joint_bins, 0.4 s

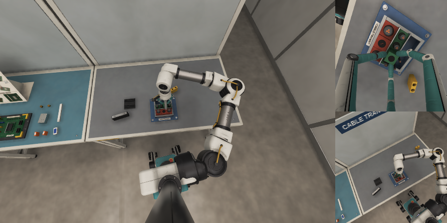R joints 100 40 -88 105 -85 93 -107, 475 -89 96, 0 1 -100, 99 -13 0, 29, tips 0 -19 199, 19 10 199, -19 11 199. Torso joints 304. Base. Camera 95 -20 944, 35 -8 -93, -23 -97 0

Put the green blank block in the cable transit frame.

124 128 126 129 124 124 128 21 128 128 128 128 128 128 128 129 129 128 128 128 128
